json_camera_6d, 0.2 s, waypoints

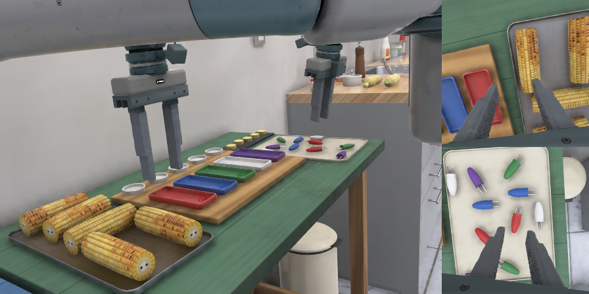R 283 -90 1146, -3 92 39, 73 -25 63, 35. L -103 36 712, 10 96 25, -63 25 -73, 55. Base. Camera 321, -10 -96 -25
{"right": {"position": [0.283, -0.090, 1.146], "rotation": [-0.678, -0.305, 0.669, 0.735, -0.245, 0.633], "gripper": 0.035}, "left": {"position": [-0.103, 0.036, 0.712], "rotation": [0.771, 0.083, -0.632, -0.629, 0.254, -0.734], "gripper": 0.055}, "base": [0.000, 0.000, 0.000]}

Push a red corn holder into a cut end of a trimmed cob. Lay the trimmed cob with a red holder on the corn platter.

{"right": {"position": [0.279, -0.057, 1.166], "rotation": [-0.636, -0.372, 0.677, 0.769, -0.232, 0.595], "gripper": 0.035}, "left": {"position": [-0.103, 0.081, 0.697], "rotation": [0.759, 0.086, -0.645, -0.643, 0.252, -0.723], "gripper": 0.055}, "base": [0.000, 0.000, 0.000]}
